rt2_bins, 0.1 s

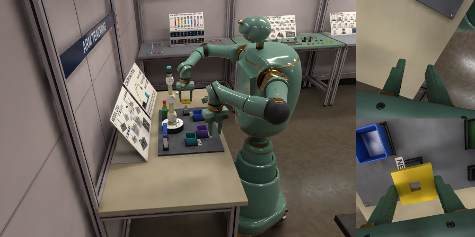R 434 -226 970, 1 1 -100, 100 1 1, 57. L 333 305 1049, -1 0 -100, -98 -21 1, 33. Base. Camera 525 1341 1727, -2 -87 -50, -100 5 -5

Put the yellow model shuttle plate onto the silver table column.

0 128 128 125 128 128 128 141 128 128 128 128 128 128 180 128 128 128
